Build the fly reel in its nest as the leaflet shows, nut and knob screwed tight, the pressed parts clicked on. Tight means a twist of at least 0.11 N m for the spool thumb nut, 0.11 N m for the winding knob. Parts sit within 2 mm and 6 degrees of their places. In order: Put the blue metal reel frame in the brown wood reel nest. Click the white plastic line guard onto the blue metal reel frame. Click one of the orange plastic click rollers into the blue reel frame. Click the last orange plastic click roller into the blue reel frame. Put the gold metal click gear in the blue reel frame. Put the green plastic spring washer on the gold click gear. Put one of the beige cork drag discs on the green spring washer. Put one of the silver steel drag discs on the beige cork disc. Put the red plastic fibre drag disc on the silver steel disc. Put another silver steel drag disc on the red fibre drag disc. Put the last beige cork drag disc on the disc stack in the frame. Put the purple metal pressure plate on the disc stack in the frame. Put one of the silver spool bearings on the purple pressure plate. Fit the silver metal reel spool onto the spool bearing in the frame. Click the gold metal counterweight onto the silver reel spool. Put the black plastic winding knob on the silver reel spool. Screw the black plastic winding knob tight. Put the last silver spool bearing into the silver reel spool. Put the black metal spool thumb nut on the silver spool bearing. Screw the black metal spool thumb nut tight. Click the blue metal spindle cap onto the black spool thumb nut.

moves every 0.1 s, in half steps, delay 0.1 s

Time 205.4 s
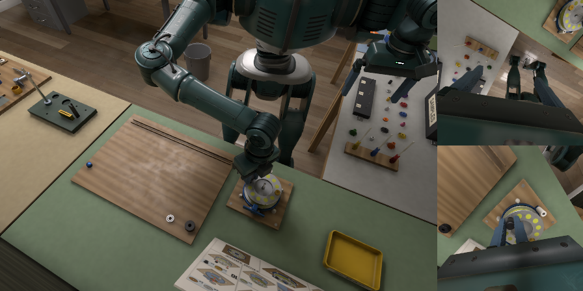C554 R527654325503600499586498551017e465589371 L598604360499600501402499520110e670568369

R500500500500560500500
R500500500500586500500
R500500500500600500500
R500500500500606500500
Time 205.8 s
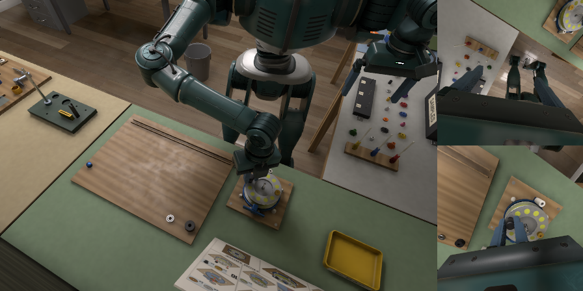C554 R525654326502600498600498503017e465591371 L598604360499600501402499520110e670568369

R499500498500606500500
R499500498500608500500e501518504
R500500500500608500500
R500500500500608500500
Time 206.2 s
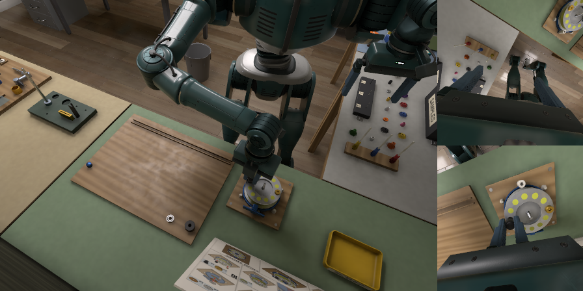C554 R523654327500600497571498430017e465594372 L598604360499600501402499520110e670568369

R500500500500604500500
R498500501500596500500
R498500501500580500500
R497500500500558500500
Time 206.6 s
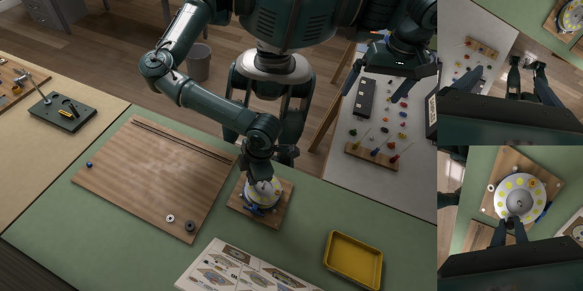C554 R523654330499600498506498400017e465596373 L598604360499600501402499520110e670568369

R497500500500542503500
R497500500500536503500
R498500501500534500500
R497500500500534500500
